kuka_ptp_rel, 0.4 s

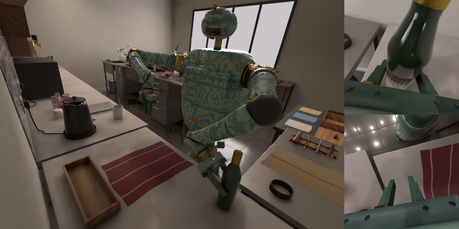R joints 105 55 -116 135 -123 88 -127, 319 -220 169, 0 -1 -100, 0 100 -1, 30. L joints 91 29 -136 109 119 -137 52, 348 349 91, 0 87 -50, 100 -1 -1, 63. Torso joints 424. Base. Camera 799 508 557, -62 -67 -41, -75 66 6

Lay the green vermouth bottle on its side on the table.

R: PTP_REL {A1 0.01, A2 0.40, A3 -0.13, A4 0.13, A5 -0.11, A6 -0.11, A7 -0.20}
L: PTP_REL {A1 9.07, A2 2.50, A3 4.55, A4 7.93, A5 5.19, A6 2.00, A7 -3.05}
L: GRIP(52.8)
SET_base({forward -0.2, left -0.1, turn_left 0.05})
